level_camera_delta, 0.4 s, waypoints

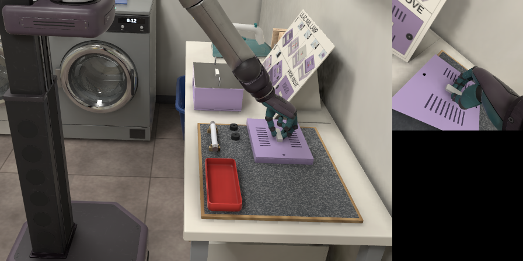R 275 639 1107, 2 100 -1, 100 -2 0, 10, tips 16 35 124, 24 60 125, 7 60 125, -10 42 56, -20 38 54. Base. Camera 685, 3 50 86, 100 -5 0

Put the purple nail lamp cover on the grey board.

R500501501500500500505t500496500i500503500m500503500r500500499l501500500 B500500500
